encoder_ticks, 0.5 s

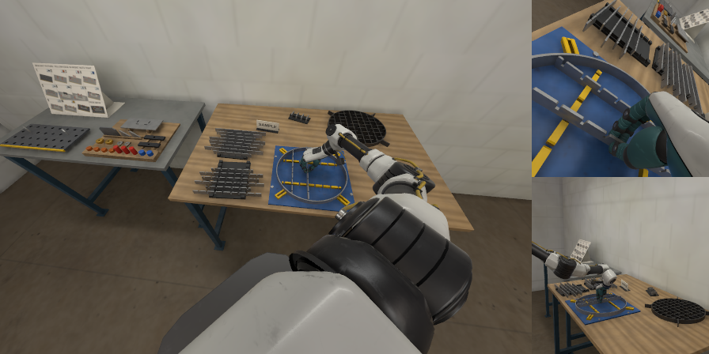R joints 1 61 69 100 -65 -75, 363 -554 38, 3 2 -100, 72 69 4, 0, tips 15 40 125, 23 54 125, 7 55 125, -10 43 56, -22 42 51. Torso joints 453. Base. Head -38 52. Camera 50 -54 698, 48 -38 -79, -62 -79 0
2054,2742,2830,3188,1308,1197,0,15,40,125,23,54,125,7,55,125,-10,43,56,-22,42,51,453,0,0,2048,1615,2640

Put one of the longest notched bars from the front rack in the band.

2071,2721,2806,3169,1301,1182,0,16,48,122,23,50,124,7,51,123,-11,43,56,-21,42,51,453,0,0,2048,1615,2640
